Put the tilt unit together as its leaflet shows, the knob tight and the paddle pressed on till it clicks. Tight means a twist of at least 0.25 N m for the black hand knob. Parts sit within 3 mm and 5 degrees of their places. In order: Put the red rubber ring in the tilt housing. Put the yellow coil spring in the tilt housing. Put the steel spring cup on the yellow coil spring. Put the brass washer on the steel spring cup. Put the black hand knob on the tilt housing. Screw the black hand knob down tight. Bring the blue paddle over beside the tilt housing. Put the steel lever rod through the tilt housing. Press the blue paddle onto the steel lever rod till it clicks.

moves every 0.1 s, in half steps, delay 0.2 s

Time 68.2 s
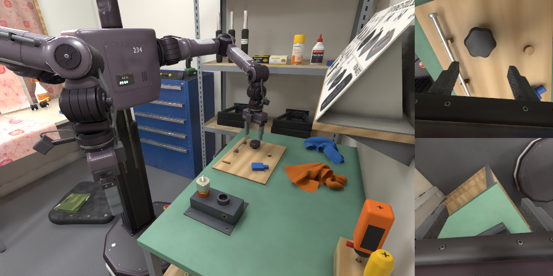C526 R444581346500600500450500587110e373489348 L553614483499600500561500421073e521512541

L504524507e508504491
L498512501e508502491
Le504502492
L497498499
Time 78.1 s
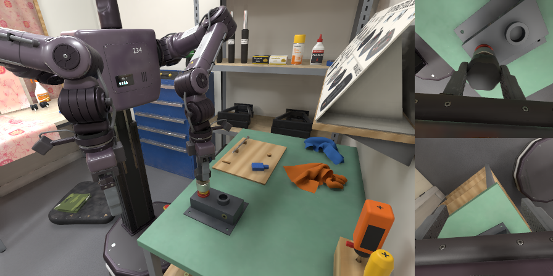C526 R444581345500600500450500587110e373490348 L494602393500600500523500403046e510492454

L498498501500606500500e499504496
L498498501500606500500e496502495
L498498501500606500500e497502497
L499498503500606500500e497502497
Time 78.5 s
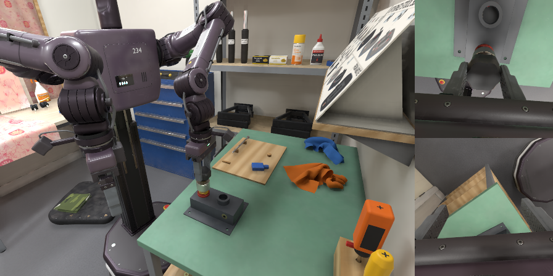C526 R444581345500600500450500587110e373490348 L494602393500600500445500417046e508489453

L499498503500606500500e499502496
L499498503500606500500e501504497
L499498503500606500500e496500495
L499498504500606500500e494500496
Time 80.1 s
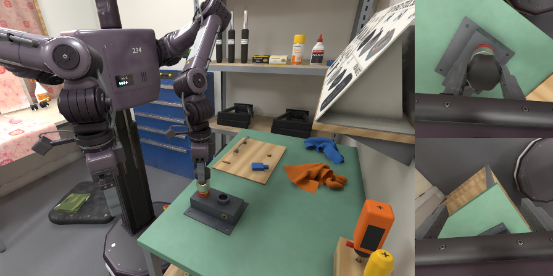C526 R444581345500600500450500587110e373490348 L493602393500600500502500600046e506486453

hold
hold
L499498503500500500500
hold
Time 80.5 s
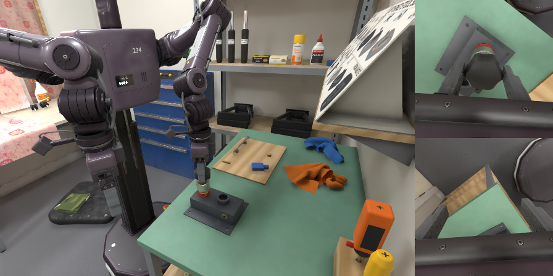C526 R444581345500600500450500587110e373490348 L493602393500600500502500600062e506486453

L499500503500484500500
L499500503500452500500
L499500503500426500500
L499500504500408500500
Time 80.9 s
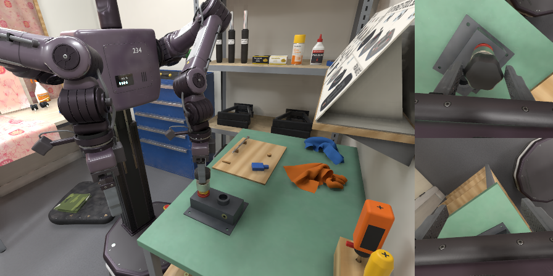C526 R444581345500600500450500587110e373490348 L493602393500600500492500600063e506486453

L501498504498398501500
L501498504498394501500
L501500504500394500500
L501500502500394500500
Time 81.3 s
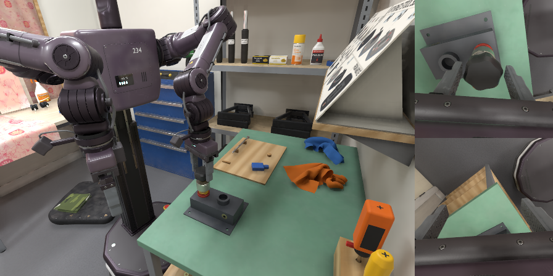C526 R444581345500600500450500587110e373490348 L493602393500600500429500570063e511492455

L498500501500396500500
L499500503500396500500
L501498504500394500500
L501498504500394500500
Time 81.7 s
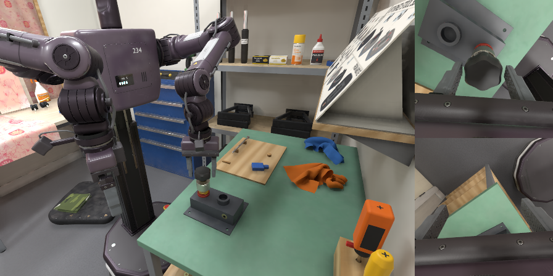C526 R444581345500600500450500587110e373490348 L493602393500600500400500497063e515500456

L499498504500394500500e502516499
L499500503500396500500e496502495
L498498501500396500500e496500495
L499498503500394500500e496506493
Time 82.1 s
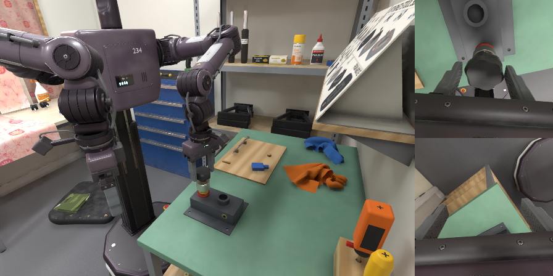C526 R444581345500600500450500587110e373490348 L493602393500600500433500426063e517505458

L501498502500394500500e499504498
L501498504500394500500e499504498
L499498504500394500500e497496497
L499500504500396500500e496502495
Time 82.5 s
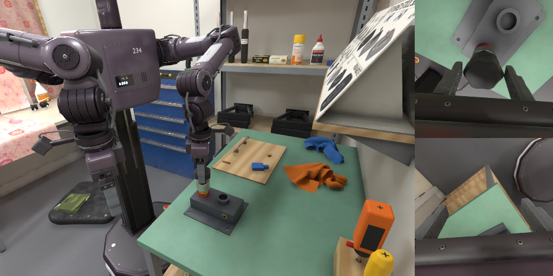C526 R444581345500600500450500587110e373490348 L493602393500600500507500400063e517506457

L499498503500402500500e496500495
L501498502500414500500e496500495
L501498502500440500500
L499500504500474500500
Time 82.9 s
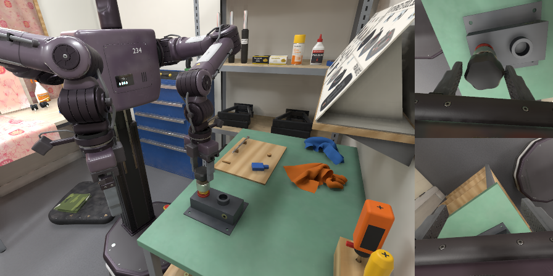C526 R444581345500600500450500587110e373490348 L493602393500600500574500433063e517505457

hold
hold
L499498503500500500460
L501498502500500500460
L501498502500500500460
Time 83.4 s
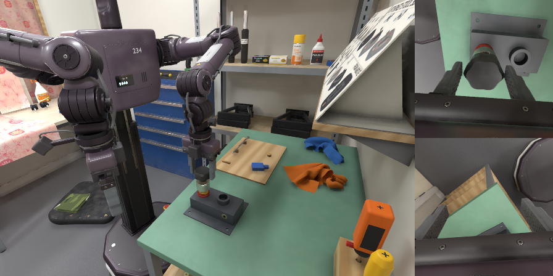C526 R444581345500600500450500587110e373490348 L493602393500600500586500448063e517506458

hold
hold
L499498504498500501460
L499498504498500501490
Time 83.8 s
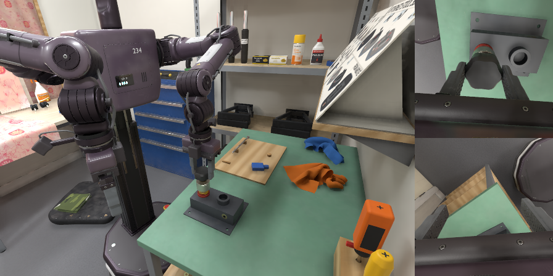C526 R444581345500600500450500587110e373490348 L493602393500600500586500448047e517506457

L499498504500500500490
L499500504500516500490
L499500503500546500500
L499500504500572500500
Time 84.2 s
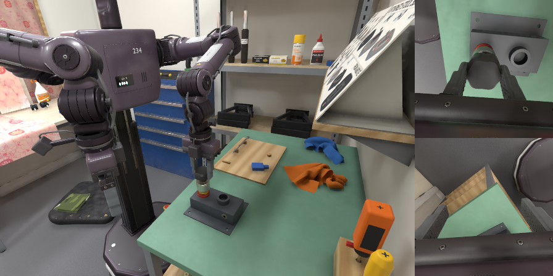C526 R444581345500600500450500587110e373490348 L493602393500600500585500447046e517506458

L499500504500590500500e489472493
L499500504500598500500
L499498504500602500500
L499498504500602500500
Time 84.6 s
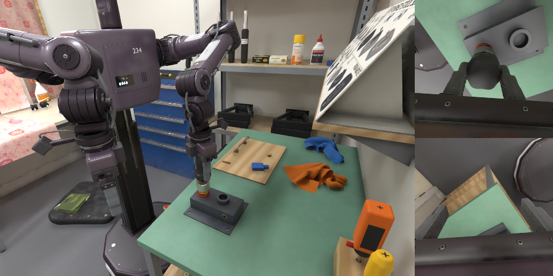C526 R444581345500600500450500587110e373490348 L493602393500600500542500409046e516502457

L499498504500602500500e482470489
L499500504500602500500
L499500504500602500500
L499500504500600500500
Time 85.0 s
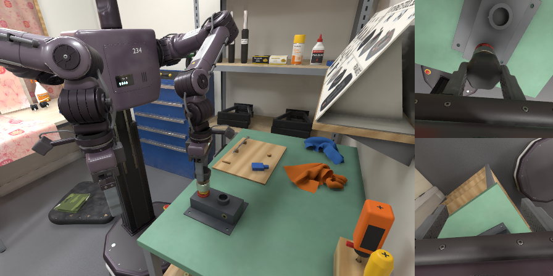C526 R444581345500600500450500587110e373490348 L493602393500600500466500406046e513496455

L499500504500600500500
L499500504500602500500e487488492
L499500504500602500500e496500495
L499500504500602500500e499506496
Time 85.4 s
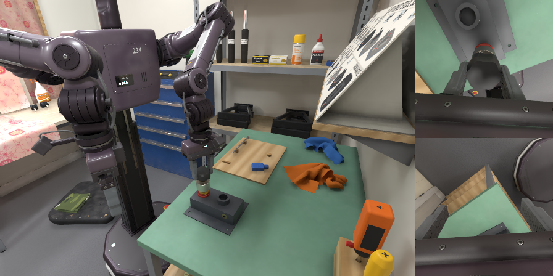C526 R444581345500600500450500587110e373490348 L493602393500600500410500456046e509490454

L499500504500602500500e497502497
L499500504500602500500e499504496
L499500504500600500500e501506497
L500498506500600500500e499502498
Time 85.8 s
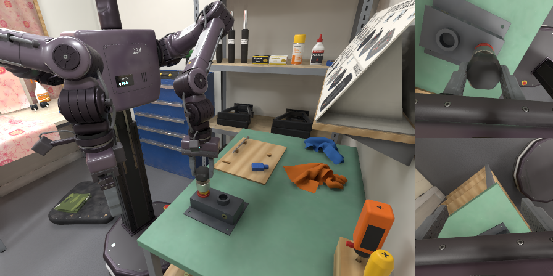C526 R444581345500600500450500587110e373490348 L493602393500600500405500532046e508489454

L500498506500602500500e499502498
L499498504500602500500e499504496
L499498504500602500500e496502495
L501500504500594500500
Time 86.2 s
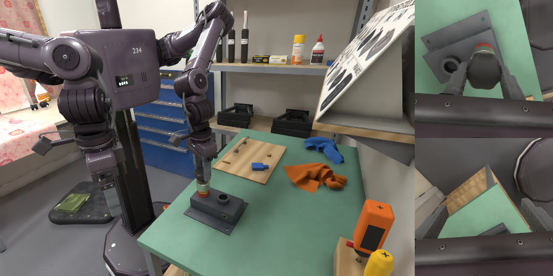C526 R444581345500600500450500587110e373490348 L493602393500600500454500589046e508489454

L501500504500582500500
L501500504500558500500
L501500504500526500500
hold
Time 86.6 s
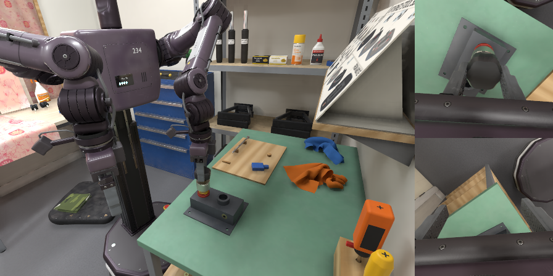C526 R443581345500600500450500587110e373490348 L493602393500600500519500598046e506487453

hold
L501500504500500500517
hold
hold
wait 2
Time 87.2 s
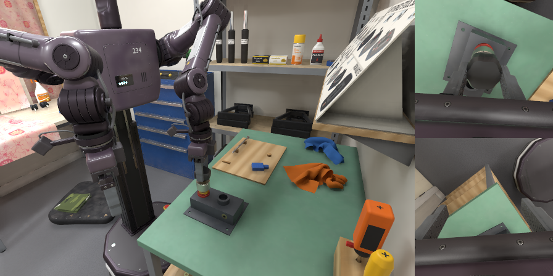C526 R444581345500600500450500587110e373490348 L493602393500600500525500597046e506486453

hold
L498498501500494500500
L499498503500470500500
L499498504500442500500
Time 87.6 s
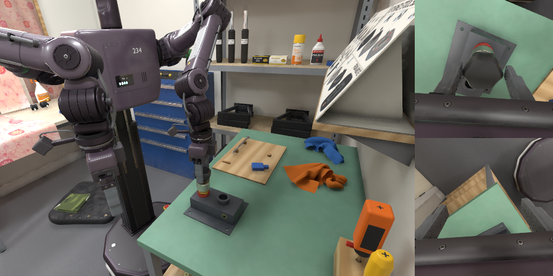C526 R444581345500600500450500587110e373490348 L494603393500600500524500597063e506486453

L499498504499418498500
L499500503499404498500
L500500500498398501500
L501498502498398501500
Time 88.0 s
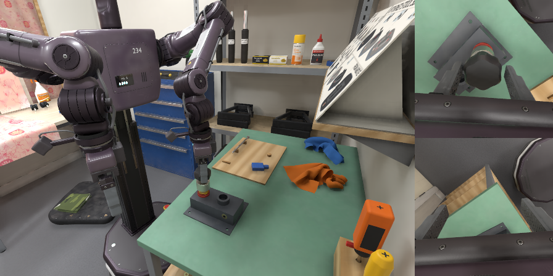C526 R444581345500600500450500587110e373490348 L493603393501600500476500597063e508489454

L501498504500398500500
L499500503500398500500
L499500503500398500500
L501498502500398500500
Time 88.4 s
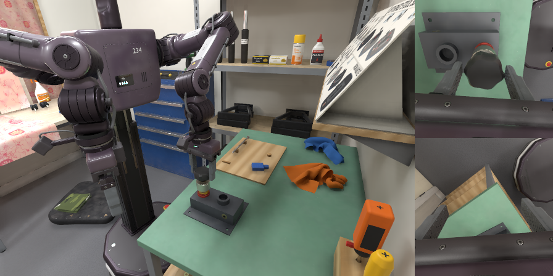C526 R444581345500600500450500587110e373490348 L493603393500600500414500552063e513496456

L499498503500398500500
L497498503500398500500
L499498504500398500500e504522501
L501498504499398498500e499504498
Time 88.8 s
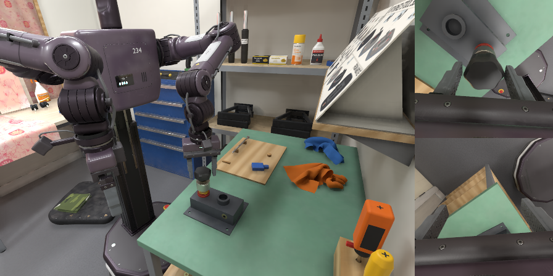C526 R444581345500600500450500587110e373490348 L493603393500600500403500476063e516503457

L499498503499398498500e496502495
L496498501500398500500e496500495
L499500503500398500500
L501500502500398500500e499502498
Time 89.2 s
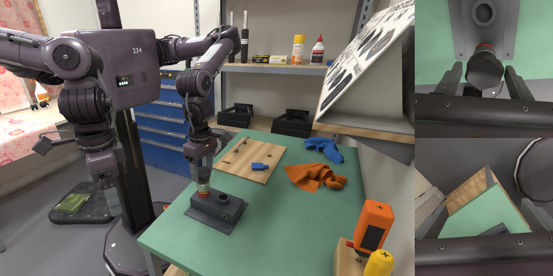C526 R444581345500600500450500587110e373490348 L493602393500600500448500415063e517506457

L501500504498398501500e497496497
L499496503500398500500e497494497
L499498503500398500500e496502495
L499498503500398500500e496502495
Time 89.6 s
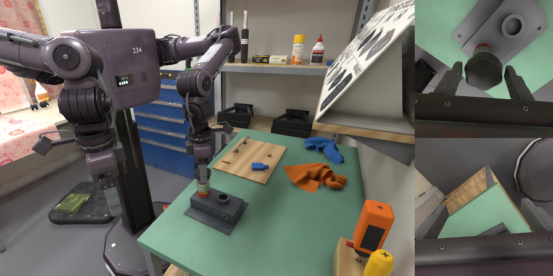C526 R444581345500600500450500587110e373489348 L493603393500600500523500403063e517506458

L499498504500398500500e499506498
L501498504500398500500e500498500
L501500504500398500500e499504498
L499498503500400500500e499504498
